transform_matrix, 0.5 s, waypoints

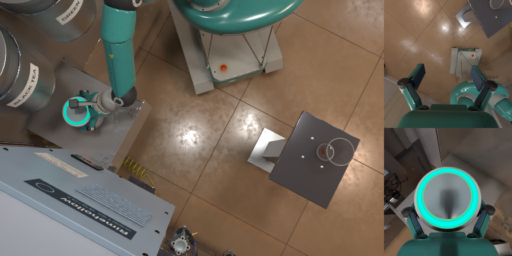R 349 -668 101, -7 -76 -64, -100 9 0, 90. L 534 318 261, 0 0 -100, 0 -100 0, 96. Camera 586 -348 1228, -7 1 -100, 29 96 -1
right matrix: -0.056 -0.996 -0.066 0.349 -0.641 0.087 -0.763 -0.668 0.766 -0.001 -0.643 0.101; gripper: 0.090
left matrix: 1.000 0.000 -0.001 0.534 0.000 -1.000 0.000 0.318 -0.001 0.000 -1.000 0.261; gripper: 0.096

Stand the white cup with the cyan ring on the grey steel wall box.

right matrix: -0.055 -0.996 -0.067 0.350 -0.643 0.086 -0.761 -0.668 0.764 0.001 -0.645 0.100; gripper: 0.096
